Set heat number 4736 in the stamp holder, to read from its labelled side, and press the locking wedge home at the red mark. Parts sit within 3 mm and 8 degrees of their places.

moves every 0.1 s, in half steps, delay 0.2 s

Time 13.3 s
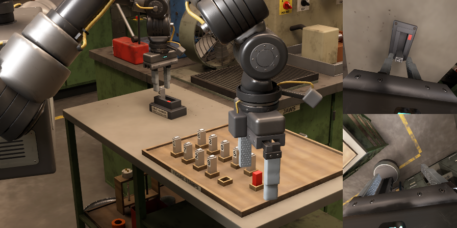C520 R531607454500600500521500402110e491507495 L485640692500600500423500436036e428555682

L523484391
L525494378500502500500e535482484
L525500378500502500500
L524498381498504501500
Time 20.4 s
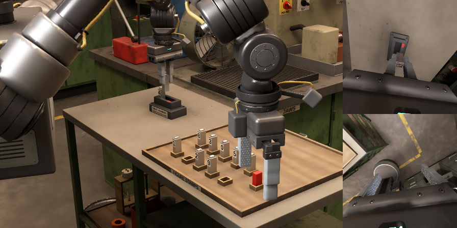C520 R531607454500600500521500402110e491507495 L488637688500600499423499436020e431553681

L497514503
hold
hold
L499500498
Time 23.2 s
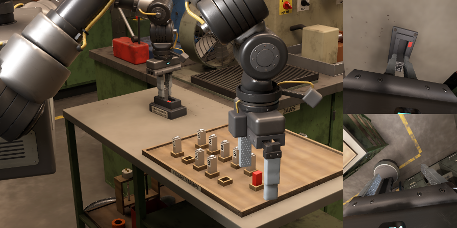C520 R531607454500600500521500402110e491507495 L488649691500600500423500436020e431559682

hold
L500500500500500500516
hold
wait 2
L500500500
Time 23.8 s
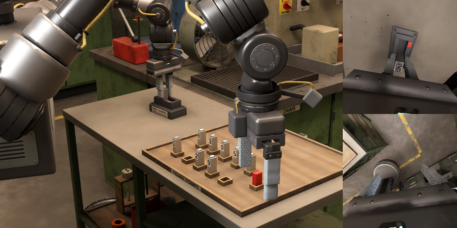C520 R531607454500600500521500402110e491507495 L487649691501600500423500436036e431559682

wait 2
L498486501
L497470499
L499450492
L503440478
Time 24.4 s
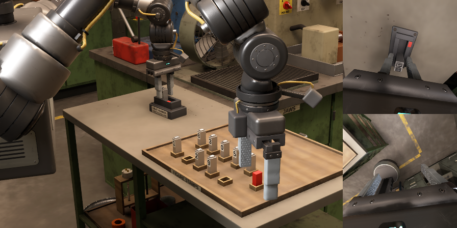C520 R531607454500600500521500402110e491507495 L487647691500600500423500436036e430558682

L517446448e511466490
L532462418
L544484395501502502500
L548500383
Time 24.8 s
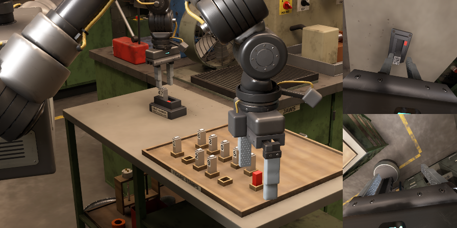C520 R531607454500600500521500402110e491507495 L489637685501600500423501436036e431552680

L546506384498504501500
L541504388e561486468
L541498388498504501500e565484462
L546494382500504500500e575486452
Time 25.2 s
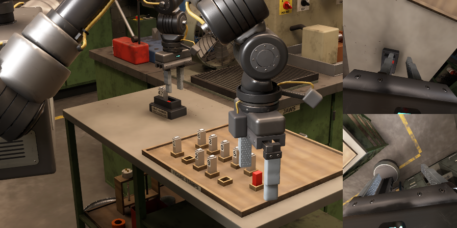C520 R531607454500600500521500402110e491507495 L498637662500600500422500438036e443550675

L548496377e579492447
L547500380498504501500e576494444
L546502384e574494438
L546502388497504499500
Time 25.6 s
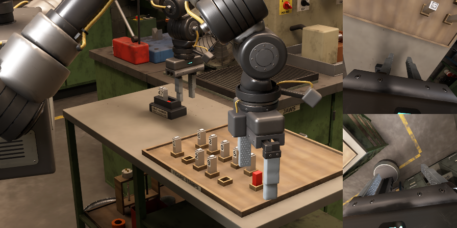C520 R531607454500600500521500402110e491507495 L507636639500600501420500439036e458548665

L545500393
L543500400500504500500
L539506407500504500500
L533510420
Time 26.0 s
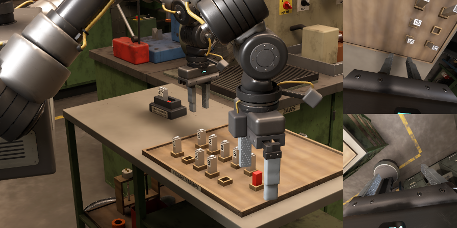C520 R531607454500600500521500402110e491507495 L516637618500600500419500441036e472548651

L524516433500502500500
L516522446
L508526468e519512475
L503528484e510512491
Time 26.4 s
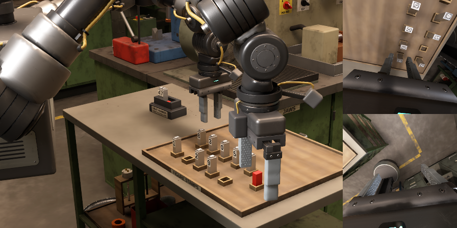C520 R531607454500600500521500402110e491507495 L522639602500600500418500443036e481550640

L501522496499500498500
L500516500
hold
hold
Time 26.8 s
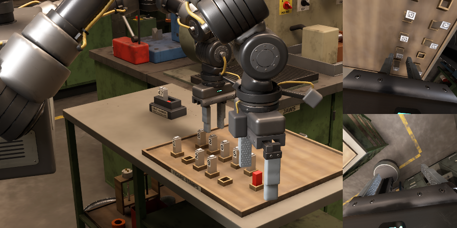C520 R531607454500600500521500402110e491507495 L523644599500600500418500443036e482552639

L500500500
hold
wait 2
L499518496
L498536494
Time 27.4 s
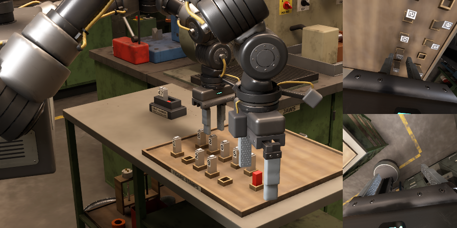C520 R531607454500600500521500402110e491507495 L523645599500600500418500443036e482553639

L496546495
L499542498
L500530500
L498518501
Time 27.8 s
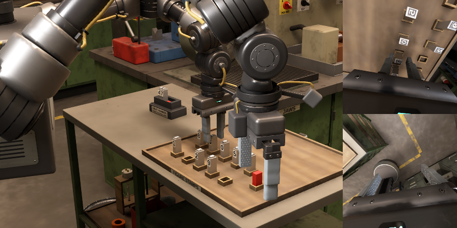C520 R531607454500600500521500402110e491507495 L522652599500600500418500443036e484558638

hold
hold
L500500500
L500500500500502500465
hold
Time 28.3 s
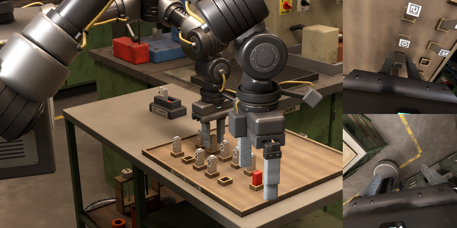C520 R531607454500600500521500402110e491507495 L522654599500600500418500443036e484560638

L500500500
hold
hold
hold
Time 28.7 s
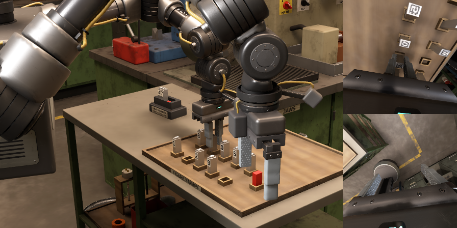C520 R531607454500600500521500402110e491507495 L522654599500600500417500444020e484560638

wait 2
L497486499
L497470499
L497440505
L496418514e480440511
L489416537500498500500
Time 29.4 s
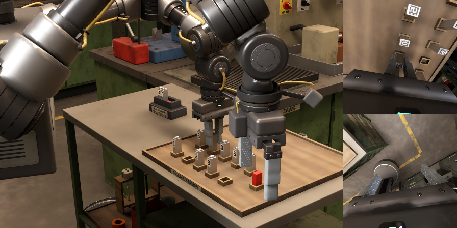C520 R531607454500600500521500402110e491507495 L522651599500600500417500444020e483556639

L479430564e455440542
L469458592e443454558
L466480610500498500500e436472569
L460496616500496500500e434492574
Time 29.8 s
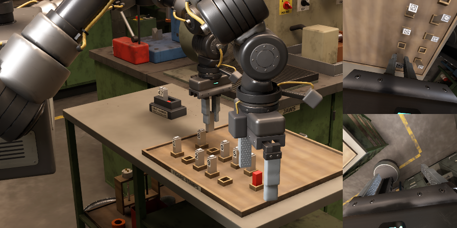C520 R531607454500600500521500402110e491507495 L520636607501600500418500443020e475545647

L455498614500496500500e429500574
L454498612500496500500e427502568
L454496612
L456494615501496502500
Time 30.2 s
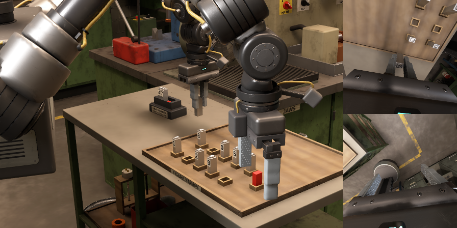C520 R531607454500600500521500402110e491507495 L512635630501600499419500441020e461544661

L455492620
L455496620503496501500
L457498615502496499500e435506538
L457500607502496499500e441506532
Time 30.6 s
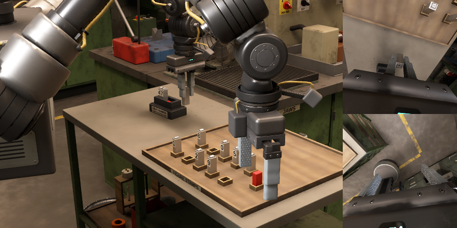C520 R531607454500600500521500402110e491507495 L503634653500600499420499440020e446546672

L461496595
L467500586500496500500
L473506578
L476516567
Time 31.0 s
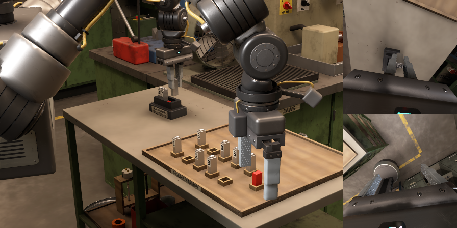C520 R531607454500600500521500402110e491507495 L495634673500600500421500438020e436548678

L479522553503498501500
L488526533
L493526517
L497522505
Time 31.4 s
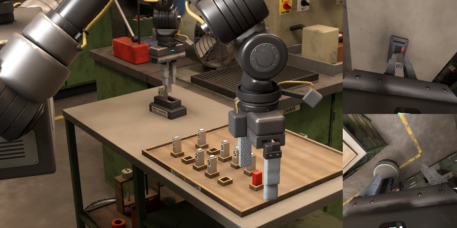C520 R531607454500600500521500402110e491507495 L491637686500600500423500437020e433551680

L500516500
hold
hold
hold
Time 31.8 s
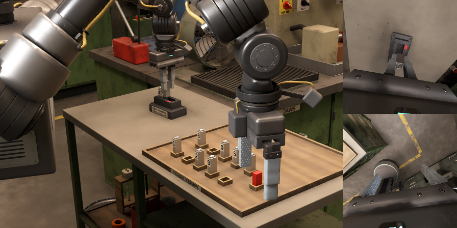C520 R531607454500600500521500402110e491507495 L490642687500600500423500437020e433553680

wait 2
L500504500
L501508502
L503512501
L504512499
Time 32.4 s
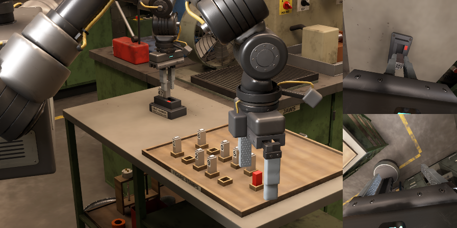C520 R531607454500600500521500402110e491507495 L490642687500600500423500436020e433553680

L501518497
L499522498
L498522501
L497518503
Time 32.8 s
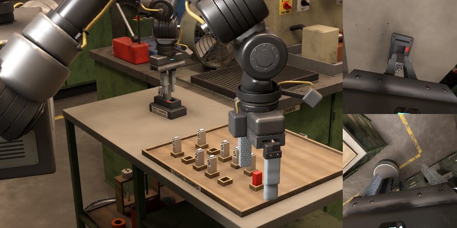C520 R531607454500600500521500402110e491507495 L491646687500600500423500437020e434555680

L497514503e496520506
L497508503
L499504503
hold
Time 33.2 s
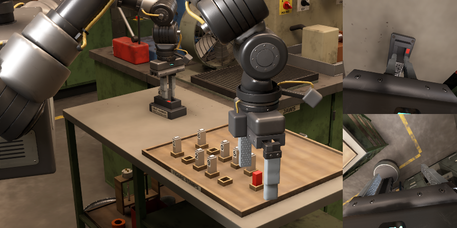C520 R531607454500600500521500402110e491507495 L490649687500600500423500436020e434558681

hold
hold
L498502501500500500516
hold
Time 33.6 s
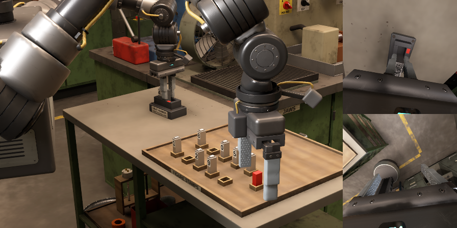C520 R531607454500600500521500402110e491507495 L490649688500600500423500436020e434558681

hold
L500502500
hold
hold
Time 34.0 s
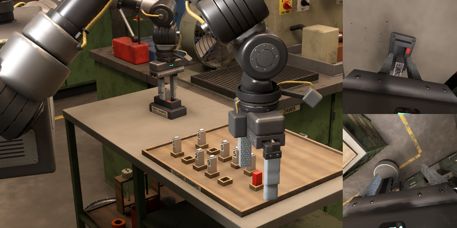C520 R531607454500600500521500402110e491507495 L490650688500600500423500436036e434558681

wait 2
L500484500
L500468500
L503448497
L506440487
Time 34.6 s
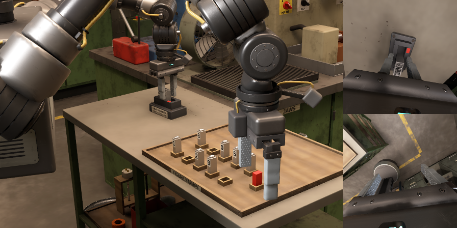C520 R531607454500600500521500402110e491507495 L490647688500600500423500437036e433557681

L520444458
L533460426
L543476400500502500500e541478478
L546486390e552482473
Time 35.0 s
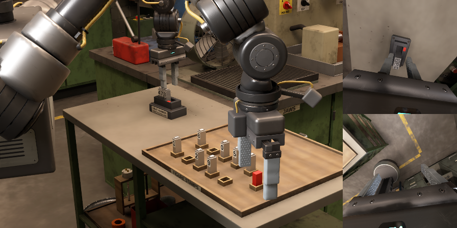C520 R531607454500600500521500402110e491507495 L494637681500600500423500436036e435553679

L549496385e559486468
L550502383498502501500e569488461
L551504385498504501500
L549502387
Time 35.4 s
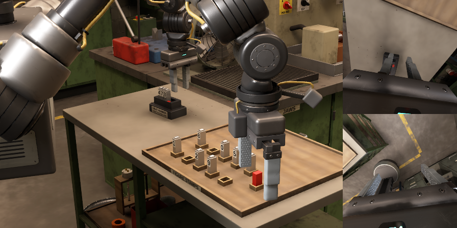C520 R531607454500600500521500402110e491507495 L503635659500600500422500437036e447549673

L551498386e574484442
L553496386499502498500e574474432
L553498386500504500500e576480425
L551502385e573494426
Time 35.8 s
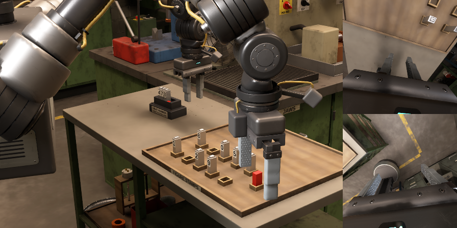C520 R531607454500600500521500402110e491507495 L513635636500600500421500439036e461546662

L553504386e569502423
L555504385497502499500e569504414
L555504385
L553502386499504498500
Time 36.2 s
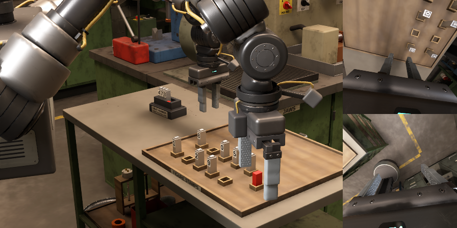C520 R531607454500600500521500402110e491507495 L524636614500600500420500440036e476546646

L552502388
L549504392500502500500
L544504397500502500500
L542500404e533506401
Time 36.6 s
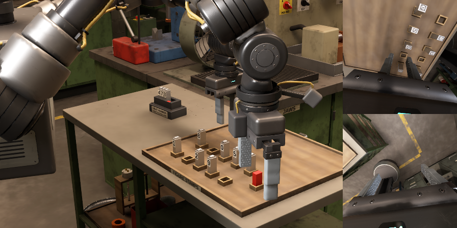C520 R531607454500600500521500402110e491507495 L534637592500600500419500441036e487548627

L540502416499504498500e526504405
L537504425
L528514438
L522522451
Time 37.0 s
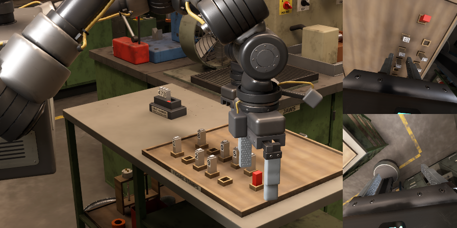C520 R531607454500600500521500402110e491507495 L542637575500600500418500443036e493549608

L515530470
L507530483500502500500
L502524493
L499516496
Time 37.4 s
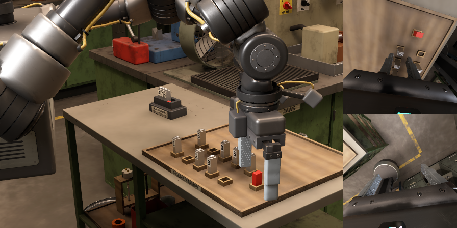C520 R531607454500600500521500402110e491507495 L545642567500600500418500443036e495554599

hold
hold
hold
hold
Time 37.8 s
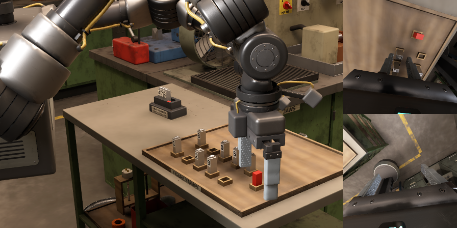C520 R531607454500600500521500402110e491507495 L545644567500600500417500444036e495556599

hold
L500518500
L500534500
L500546500
L500542500
L500532500
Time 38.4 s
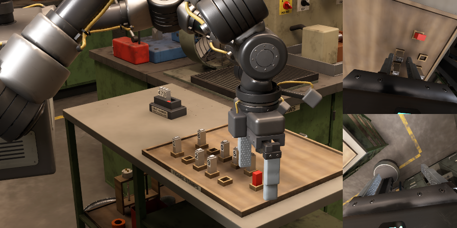C520 R531607454500600500521500402110e491507495 L545650567500600500417500444036e496560598

L500520500
hold
hold
hold
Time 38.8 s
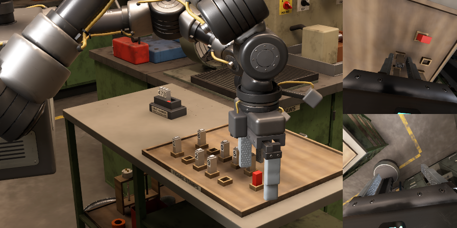C520 R531607454500600500521500402110e491507495 L545654567500600500417500444036e496563598

L500500500500500500465
hold
hold
hold
hold
